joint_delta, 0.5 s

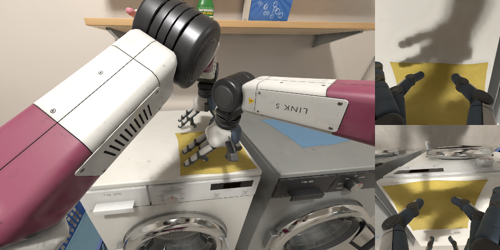R joints 140 -13 79 66 107 73 122, 624 206 902, 17 16 -97, -72 69 -1, 56, tips 0 -38 145, 23 103 129, 0 35 146, -23 103 129. L joints 155 -6 -31 64 27 -62 108, 776 364 903, 11 10 -99, 67 -74 0, 55, tips 0 38 145, 23 -102 129, 0 -35 147, -23 -102 129. Torso joints 59. Camera 289 58 1211, 68 55 -48, 63 -78 0

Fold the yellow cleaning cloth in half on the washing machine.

R496491496487492490498499t500500500i500500500m500500500r500500500 L494504492499505516538499t500500500i500500500m500500500r500500500 T499
